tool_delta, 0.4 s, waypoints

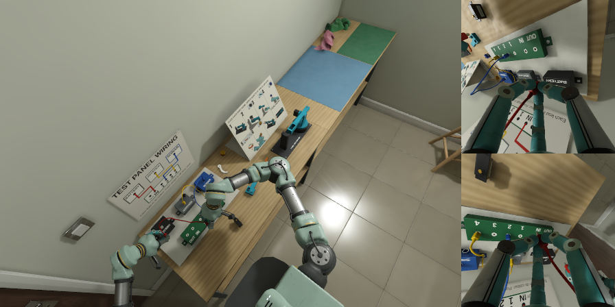R -208 1088 313, -27 94 -22, -72 -34 -60, 9, tips 0 -8 147, 13 7 148, -12 6 149. L -413 1093 250, 27 82 50, -35 57 -75, 8, tips 0 8 147, 12 -6 149, -14 -7 149. Base. Camera 2069, -9 85 52, 99 10 0

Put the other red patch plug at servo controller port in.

R479512520506499501492i496499498m505499498 L447498530500499500492t500499500i495500498m505500498 B500500500
